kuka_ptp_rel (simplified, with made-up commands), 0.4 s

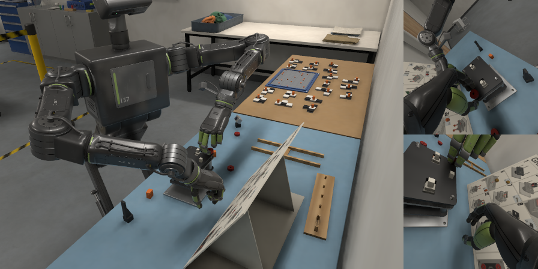R joints 87 25 -100 79 114 -48 -42, 518 -12 58, 0 0 -100, 11 99 0, 31, tips 15 24 125, 24 70 125, 6 69 125, -10 40 66, -21 39 59. L joints 105 54 -108 122 99 -44 -8, 391 106 137, 1 0 -100, -31 95 0, 29, tips 15 -25 124, 24 -69 126, 7 -69 126, -10 -40 66, -22 -39 60. Torso joints 376. Base. Camera 1053 -429 673, -69 52 -50, 61 79 -2

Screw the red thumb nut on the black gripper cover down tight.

R: PTP_REL {A1 0.12, A2 0.01, A3 0.04, A4 0.03, A5 0.04, A6 -0.11, A7 0.07}
R: GRIP(30.8)
L: PTP_REL {A1 4.21, A2 -2.39, A3 -3.72, A4 10.21, A5 -31.80, A6 -7.78, A7 56.49}
L: GRIP(29.2)
SET_torso({t1 -1.2})
